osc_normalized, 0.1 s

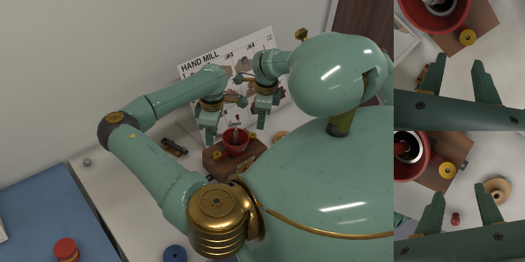R 456 -129 950, 1 0 -100, 78 -63 0, 41. L 460 45 955, 0 1 -100, -75 66 0, 35. Base. Camera -238 424 1731, 66 -31 -69, -45 -89 -2

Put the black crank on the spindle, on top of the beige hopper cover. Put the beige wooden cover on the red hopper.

[-0.004, -0.120, -0.081, 0.002, -0.003, -0.021, 0.13, 0.109, 0.053, -0.053, -0.001, 0.002, -0.073, 0.31, 0.000, 0.000, 0.000]
